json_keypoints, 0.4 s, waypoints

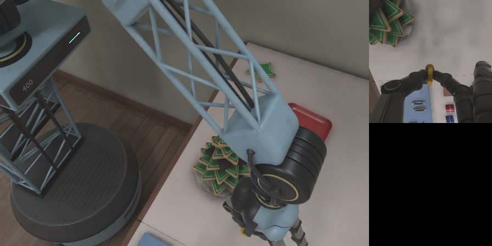R 801 -150 119, 0 0 -100, 98 -21 0, 5, tips 0 -16 176, 30 104 173, 0 12 178, -30 104 173. Camera 746 -380 759, -23 54 -81, 92 39 0
{"arm": {"points": [801.9, -149.8, 239.0, 789.4, -147.5, 119.1, 813.4, -152.8, 119.0], "thumb": [0.0, -16.0, 175.7], "index": [30.3, 103.8, 172.9], "middle": [0.0, 11.8, 178.1], "ring": [-30.3, 103.8, 172.9]}}

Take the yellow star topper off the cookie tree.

{"arm": {"points": [800.1, -150.4, 195.4, 790.5, -148.8, 75.3, 810.0, -153.0, 75.4], "thumb": [0.0, -6.3, 172.0], "index": [30.3, 109.0, 169.4], "middle": [0.0, -3.2, 171.5], "ring": [-30.3, 109.0, 169.5]}}
